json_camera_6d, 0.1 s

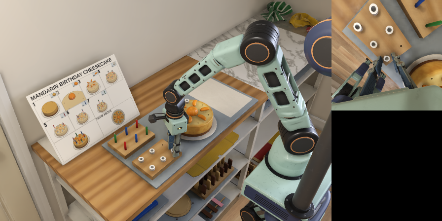R 31 150 1308, -1 76 65, -38 -60 70, 33. Base. Camera 1016, 1 -76 -65
{"arm": {"position": [0.031, 0.150, 1.308], "rotation": [-0.927, 0.238, -0.290, -0.375, -0.604, 0.703], "gripper": 0.033}, "base": [0.000, 0.000, 0.000]}

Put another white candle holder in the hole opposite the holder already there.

{"arm": {"position": [0.030, 0.150, 1.308], "rotation": [-0.927, 0.239, -0.290, -0.375, -0.604, 0.703], "gripper": 0.012}, "base": [0.000, 0.000, 0.000]}
